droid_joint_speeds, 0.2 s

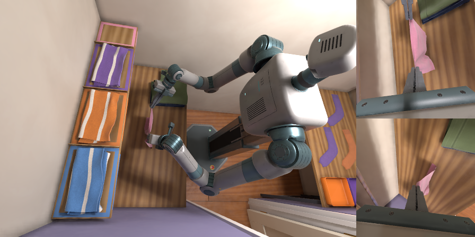R joints 11 7 -9 119 31 -93 105, 578 -101 229, 44 47 -77, -87 0 -50, 2. L joints 21 17 -27 119 28 -96 -55, 581 103 232, 41 -30 -86, -90 0 -43, 2. Torso joints 940. Base. Camera 584 338 1202, -16 -35 -92, -98 -1 17

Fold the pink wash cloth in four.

[-0.13, 0.00, 0.00, 0.10, 0.01, -0.09, 0.05, 0.96, -0.13, 0.03, -0.03, 0.11, 0.01, -0.07, 0.07, 1.00, 0.000, 0.000, 0.000, 0.00]
